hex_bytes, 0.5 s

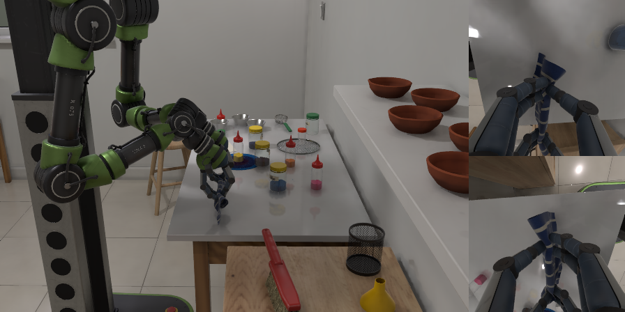R -49 635 1291, 17 98 0, -98 17 -1, 2, tips 0 -9 144, 12 11 146, -12 10 146. L -50 634 1411, 17 99 1, 99 -17 1, 0, tips 0 6 144, 12 -7 145, -12 -7 146. Base. Camera 728, 0 37 93, 100 1 0

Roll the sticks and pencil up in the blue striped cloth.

800800800800800800FFF800800800800800800800800800800800800800800800FFF800800800800800800800800800800800800
